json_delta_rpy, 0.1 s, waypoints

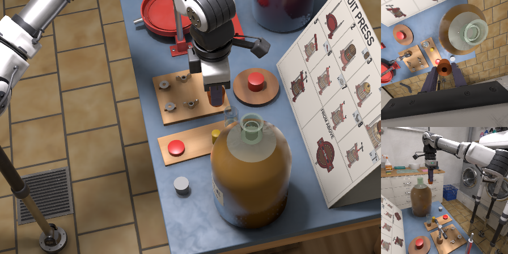R 702 -56 311, 0 0 -100, 0 -100 0, 33. Camera 651 -787 1280, 0 56 -83, 99 -9 -7

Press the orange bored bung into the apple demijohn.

{"arm": {"position": {"x": 30.7, "y": -38.0, "z": 45.2}, "rotation": {"roll": 0.1, "pitch": -0.1, "yaw": 0.0}, "grip": 0.00}}
